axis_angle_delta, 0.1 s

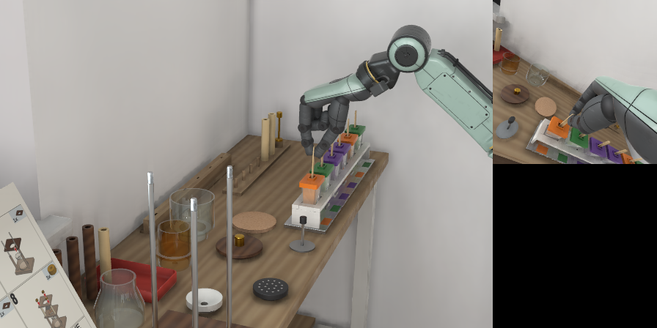R 303 352 155, 10 13 -99, 70 70 17, 0, tips 19 49 148, 22 64 150, 8 54 76, -14 52 67. Base. Camera -1054 955 681, 88 -30 -35, -32 -95 1

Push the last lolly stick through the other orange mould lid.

position: 0.0 0.0 -0.5; thumb: 0.2 1.3 -0.5; index: 0.2 -1.3 -0.5; middle: 0.0 0.0 0.0; ring: 0.0 0.0 0.0
base: 0.0 0.0 0.0
